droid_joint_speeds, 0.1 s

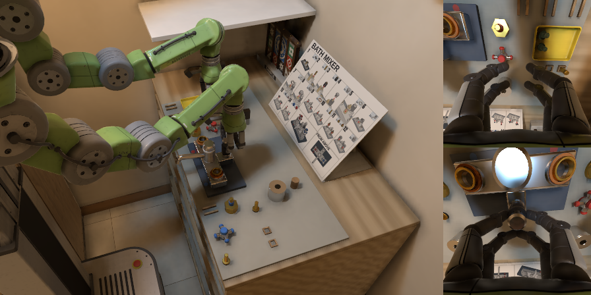R joints -27 33 12 58 134 129 74, 564 52 93, 0 0 -100, 5 100 0, 24, tips 19 -20 146, 18 21 146, -18 5 142, -18 -7 142. L joints 8 5 58 41 48 -131 -50, 564 265 124, 0 0 -100, 0 100 0, 27, tips 19 22 146, 18 -22 147, -18 -21 146, -18 21 146. Torso joints 842. Base. Camera 280 -682 896, 22 66 -72, 95 -32 0

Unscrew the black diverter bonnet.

[-0.06, -0.10, 0.22, -0.13, 0.06, -0.05, -2.08, 0.93, 0.001, -0.020, 0.011, 0.000, 0.033, 0.013, 0.000, 0.022, 0.013, 0.000, -0.033, 0.014, 0.00, -0.01, 0.01, 0.00, 0.00, 0.00, 0.00, 0.79, 0.000, 0.000, 0.000, 0.000, 0.000, 0.000, 0.000, 0.000, 0.000, 0.000, 0.000, 0.000, 0.000, 0.000, 0.000, 0.00]
